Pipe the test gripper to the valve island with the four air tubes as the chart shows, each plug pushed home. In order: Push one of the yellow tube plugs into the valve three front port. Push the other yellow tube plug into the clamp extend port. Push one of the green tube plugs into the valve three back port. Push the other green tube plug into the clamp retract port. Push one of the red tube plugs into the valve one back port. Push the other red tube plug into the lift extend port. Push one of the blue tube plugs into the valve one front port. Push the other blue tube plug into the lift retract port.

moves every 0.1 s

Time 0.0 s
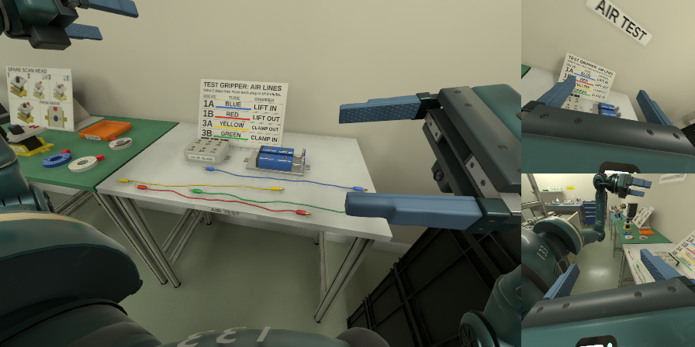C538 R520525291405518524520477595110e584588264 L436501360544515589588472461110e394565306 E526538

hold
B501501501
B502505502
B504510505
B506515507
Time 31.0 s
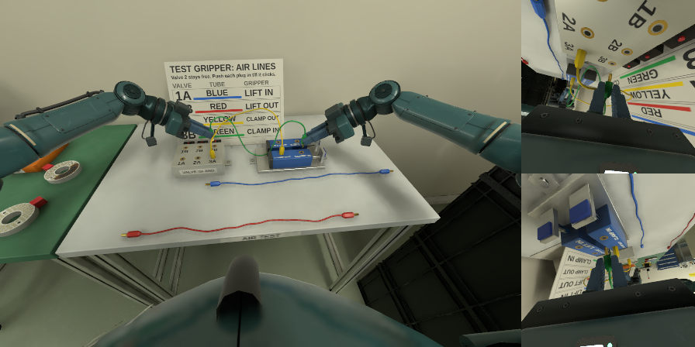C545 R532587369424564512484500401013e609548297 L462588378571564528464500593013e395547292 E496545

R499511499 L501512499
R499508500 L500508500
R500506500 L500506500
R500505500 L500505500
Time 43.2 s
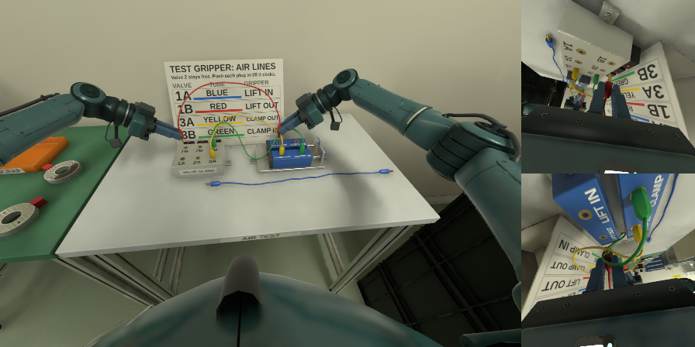C545 R515586382423564502498500400013e585550312 L439587376571564528464500593013e388547286 E496545

hold
hold
hold
hold
R500497500
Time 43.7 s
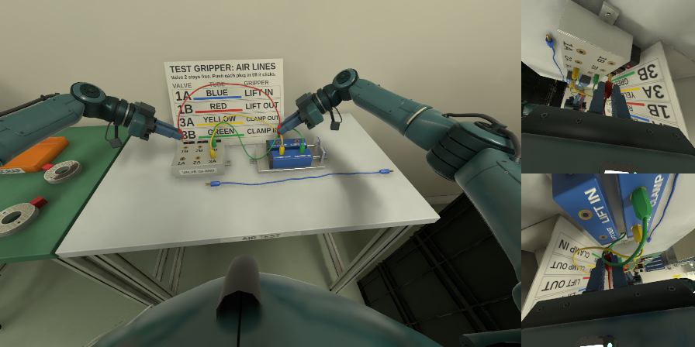C545 R515586382423564502498500400013e585550312 L439587376571564528464500593013e388547286 E496545

R500492500
R501485500
R502481501
R504480502
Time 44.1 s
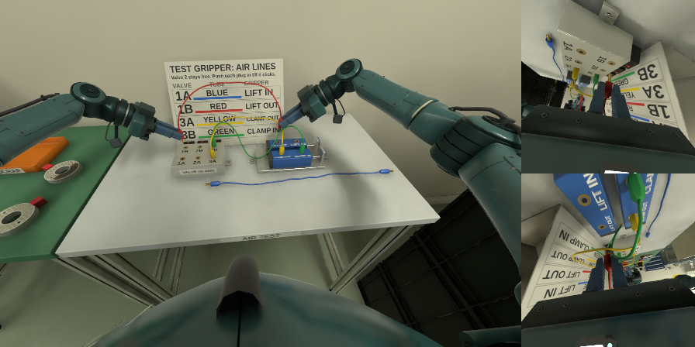C545 R515579383423564502498500400013e585548312 L439587376571564528464500593013e388547286 E496545

R507480504
R511482506
R513485507
R510490506
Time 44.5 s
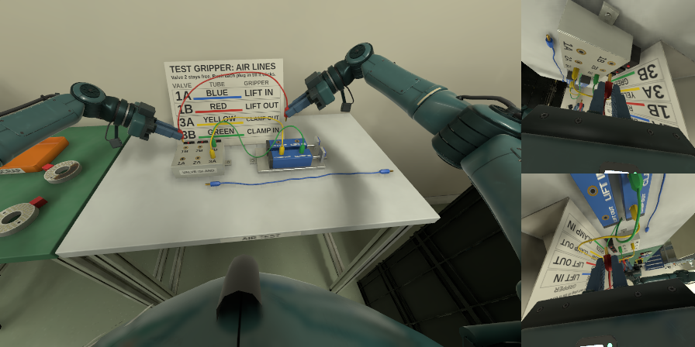C545 R520572385423564502498500400013e584544313 L439587376571564528464500593013e388547286 E496545

R507494504
hold
R501499501
hold
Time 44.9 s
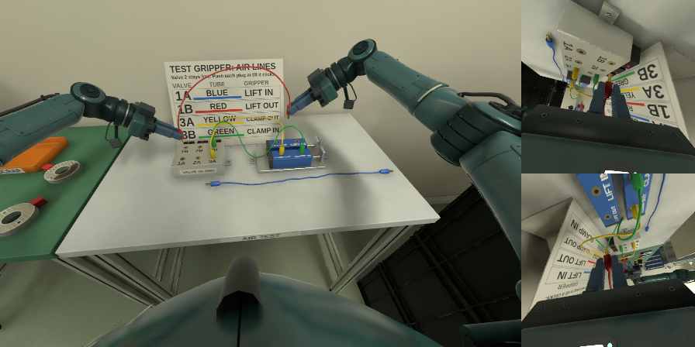C545 R521571386423564502498500400013e583543313 L439587376571564528464500593013e388547286 E496545

hold
R502505500
R504512501e502501499
R505519501
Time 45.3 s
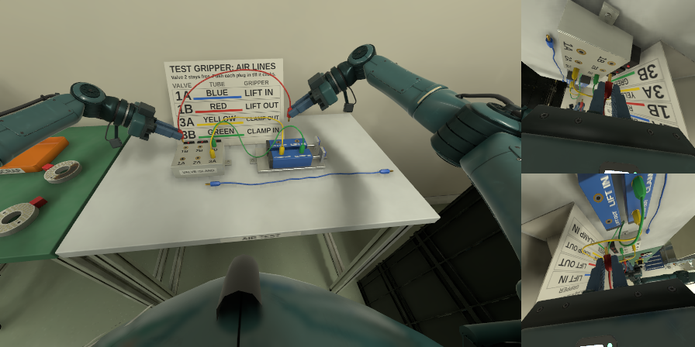C545 R522574386423564502498500400013e583543313 L439587376571564528464500593013e388547286 E496545

R505523501
R503527500
R499526498
R494519496
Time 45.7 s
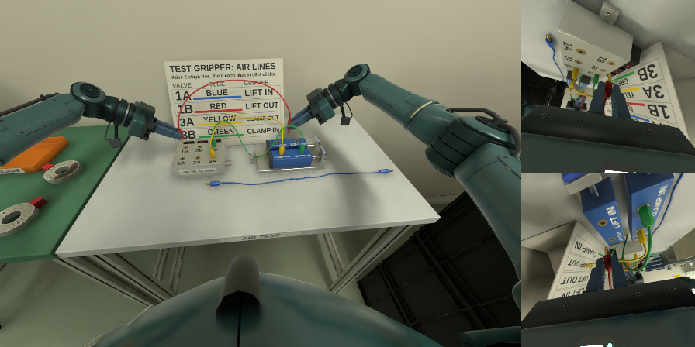C545 R523585386423564502498500400013e583548312 L439587376571564528464500593013e388547286 E496545

R490511496
R486506494
R484502493
R487500494
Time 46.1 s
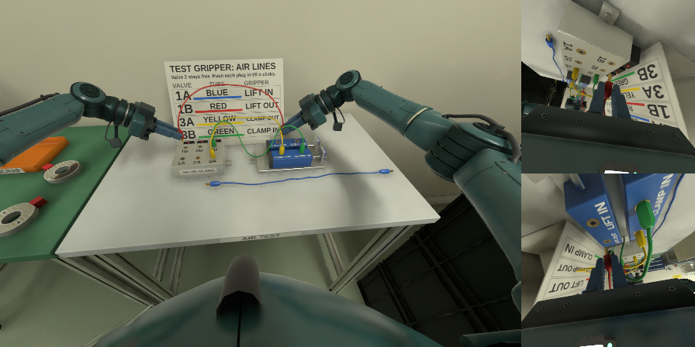C545 R517587383423564502498500400013e584551312 L439587376571564528464500593013e388547286 E496545

R490500496
R494501498
hold
hold
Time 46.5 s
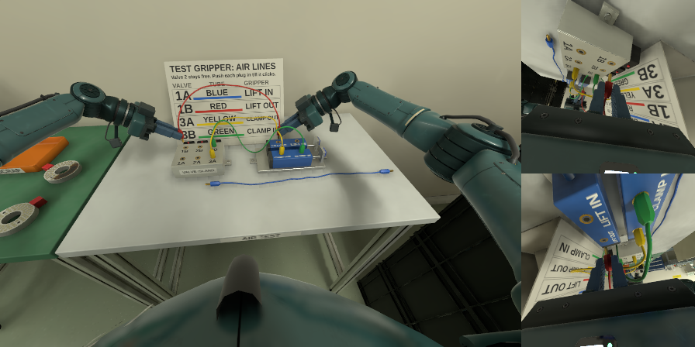C545 R515587383423564502498500400013e584551312 L439587376571564528464500593013e388547286 E496545

hold
hold
hold
R500502500 L501506499
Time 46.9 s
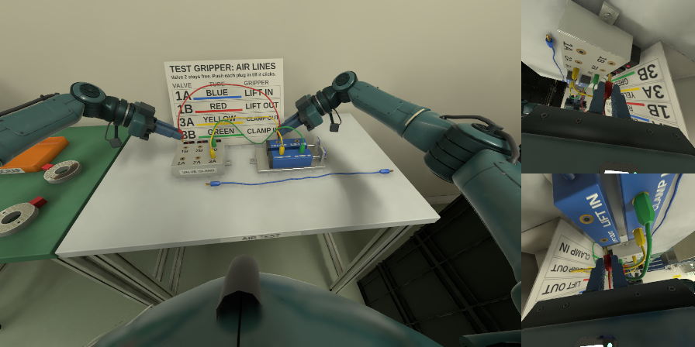C545 R515588383423564502498500400013e584551312 L439587376571564528464500593013e388547286 E496545

R500505500 L501511498
R500507500 L500511498
R500507500 L500509499
R500506500 L500506500
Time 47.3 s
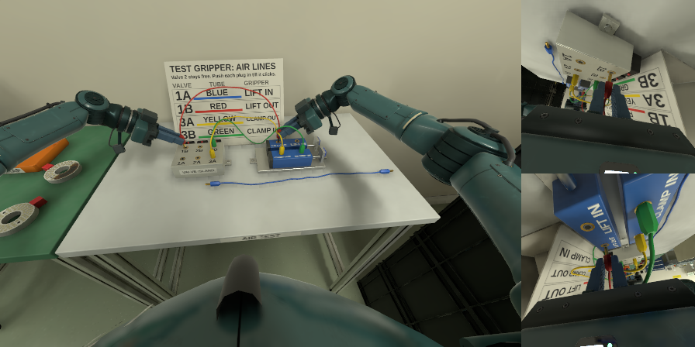C545 R515590383423564502498500400013e584553312 L439591375571564528464500593013e388549285 E496545

R500505500 L500505501
R501504500 L500504500
R501504500 L500504500
hold
